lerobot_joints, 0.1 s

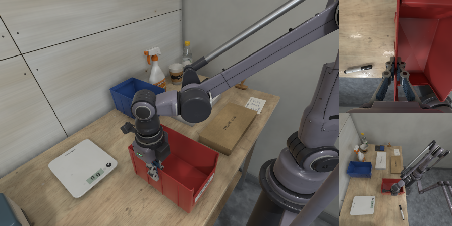R joints -38 8 123 -1 90 38, 306 239 106, 1 0 -100, 0 -100 0, 3. Camera 61 436 552, 53 -59 -61, -77 -63 -6
{"j1.pos": -38.4, "j2.pos": 8.2, "j3.pos": 122.8, "j4.pos": -0.6, "j5.pos": 89.6, "j6.pos": 38.3, "grip.pos": 2}

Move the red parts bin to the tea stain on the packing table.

{"j1.pos": -38.9, "j2.pos": 9.4, "j3.pos": 125.4, "j4.pos": -0.7, "j5.pos": 90.0, "j6.pos": 38.7, "grip.pos": 0}
